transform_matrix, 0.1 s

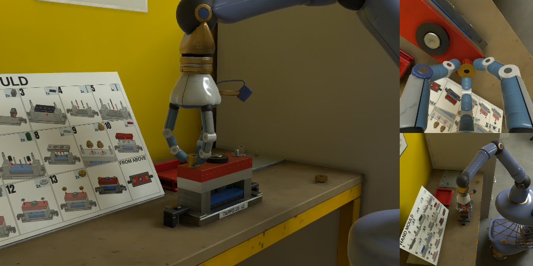R 445 266 121, 1 1 -100, -29 96 1, 24, tips 0 -19 146, 18 10 146, -17 10 146. Base. Camera -137 834 295, 70 -70 -16, -71 -71 1
matrix: -0.958 -0.288 0.009 0.445 -0.288 0.958 0.008 0.266 -0.011 0.005 -1.000 0.121; gripper: 0.024; thumb: 0.000 -0.019 0.146; index: 0.018 0.010 0.146; middle: -0.017 0.010 0.146
base: 0.000 0.000 0.000

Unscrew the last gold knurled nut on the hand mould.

matrix: -0.714 -0.700 0.009 0.445 -0.700 0.714 0.009 0.267 -0.012 0.000 -1.000 0.122; gripper: 0.009; thumb: 0.000 -0.008 0.142; index: 0.004 0.002 0.139; middle: -0.003 0.004 0.139
